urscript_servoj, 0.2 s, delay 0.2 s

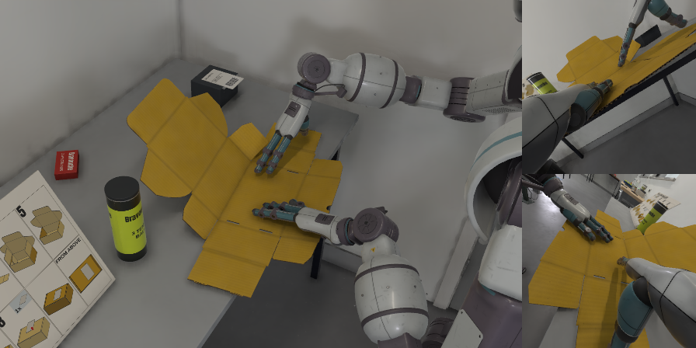R joints 52 44 -30 99 76 -81 -49, 654 -250 815, -2 -8 -100, 21 97 -8, 119, tips -2 -32 139, 37 177 120, 6 190 126. L joints 24 23 -51 124 -34 -73 60, 513 -6 743, 36 -1 -93, -93 -2 -36, 36, tips 75 -127 92, 38 -177 119, 6 -190 126. Torso joints 472. Base. Camera 172 929 1810, 33 -68 -65, -88 -47 4
servoj([0.9069, 0.7674, -0.5178, 1.7285, 1.3274, -1.4071, -0.8520]) # right
rq_move(0) # right
set_thumb([-0.002, -0.032, 0.139]) # right
set_index([0.037, 0.177, 0.120]) # right
set_middle([0.006, 0.190, 0.126]) # right
servoj([0.4102, 0.4044, -0.8871, 2.1686, -0.5994, -1.2661, 1.0438]) # left
rq_move(178) # left
set_thumb([0.075, -0.127, 0.092]) # left
set_index([0.038, -0.177, 0.119]) # left
set_middle([0.006, -0.190, 0.126]) # left
set_torso([0.472])
set_base([0.000, 0.000, 0.0000])

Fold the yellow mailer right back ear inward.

servoj([0.9084, 0.7715, -0.5143, 1.7209, 1.3338, -1.4093, -0.8620]) # right
set_thumb([-0.002, -0.035, 0.138]) # right
set_index([0.038, 0.177, 0.120]) # right
set_middle([0.007, 0.189, 0.126]) # right
servoj([0.4270, 0.3842, -0.8700, 2.1521, -0.5082, -1.3082, 1.0108]) # left
rq_move(211) # left
set_thumb([0.072, -0.128, 0.092]) # left
set_index([0.038, -0.176, 0.122]) # left
set_middle([0.004, -0.169, 0.144]) # left
set_base([0.000, 0.003, 0.0001])
